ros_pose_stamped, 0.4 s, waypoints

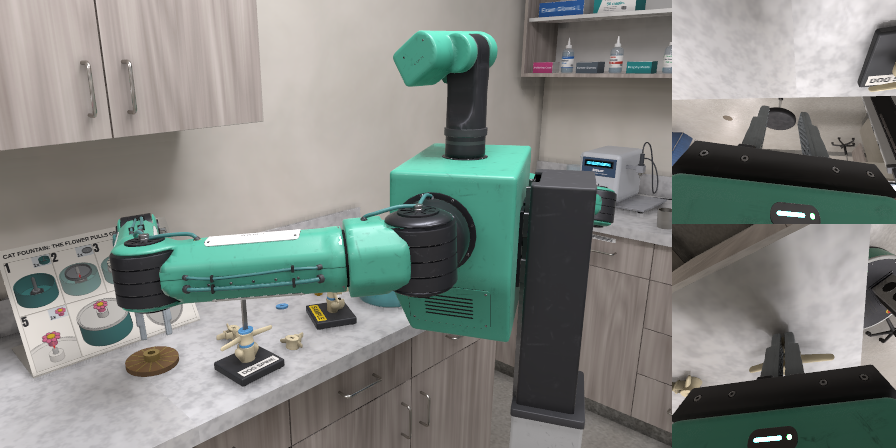R 139 -701 26, 19 24 -95, -79 62 0, 4. L 622 203 156, -34 31 -89, -67 -74 0, 38. Base. Camera -117 1036 679, 36 -89 -28, -93 -37 -3
right_pose: {position: {x: 0.1387, y: -0.7011, z: 0.0256}, orientation: {x: -0.433, y: 0.888, z: 0.067, w: 0.142}}
right_gripper: {position: 0.0040}
left_pose: {position: {x: 0.6224, y: 0.2030, z: 0.1555}, orientation: {x: -0.906, y: 0.351, z: 0.219, w: 0.086}}
left_gripper: {position: 0.0376}
base: {forward: 0.0000, left: 0.0000, turn_left: 0.000}

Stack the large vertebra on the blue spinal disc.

right_pose: {position: {x: 0.1702, y: -0.6993, z: 0.1056}, orientation: {x: -0.491, y: 0.857, z: 0.076, w: 0.136}}
right_gripper: {position: 0.0000}
left_pose: {position: {x: 0.6227, y: 0.2041, z: 0.1555}, orientation: {x: -0.907, y: 0.351, z: 0.220, w: 0.082}}
base: {forward: -0.0001, left: -0.0002, turn_left: 0.000}
